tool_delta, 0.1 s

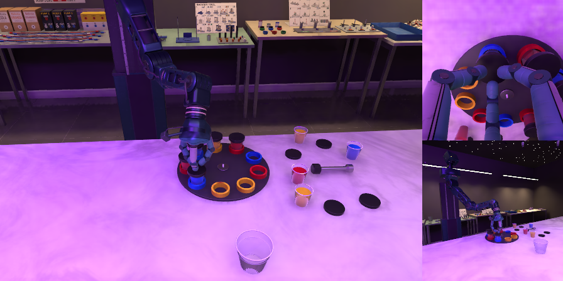R -46 579 771, -1 100 0, 10 0 99, 17, tips 0 -18 151, 15 8 149, -14 8 150. Base. Camera 671, 0 54 84, 100 0 0

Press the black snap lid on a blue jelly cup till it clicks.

R500500500500500500513t500495502i506503503m493503503 B500500500
